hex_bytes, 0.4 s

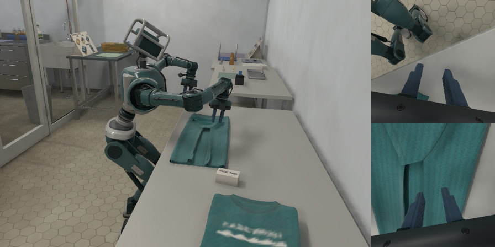R 188 579 1514, -15 99 -2, 98 15 15, 29. L 24 577 1955, -16 98 -14, 73 21 65, 35. Base. Camera 1468, 1 37 93, 100 -3 0

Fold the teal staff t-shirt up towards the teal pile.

8DB8667EF7E27F16DCAFE77E7D880E7CF7F1760A62800800800
